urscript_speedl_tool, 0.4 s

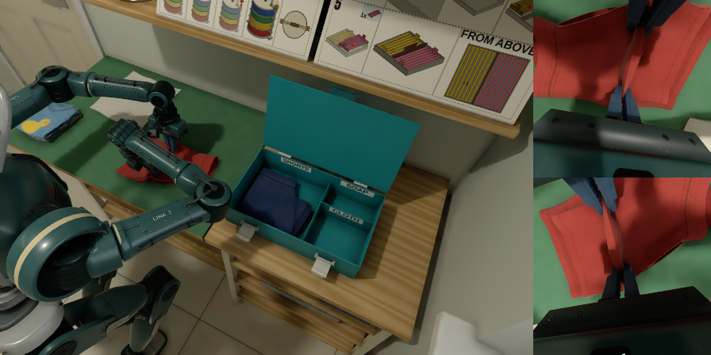R -346 880 651, 8 98 17, 90 0 -45, 8. L -302 881 741, -5 99 -10, -90 0 44, 5. Base. Camera 1679, 1 82 58, 100 -1 0

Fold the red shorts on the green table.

speedl(in_tool([0.005, 0.000, -0.029, 0.00, 0.00, 0.00]), a=5) # right
rq_move(242) # right
speedl(in_tool([0.001, -0.001, -0.029, 0.00, 0.00, 0.00]), a=5) # left
rq_move(253) # left
set_base([0.000, 0.000, 0.000])
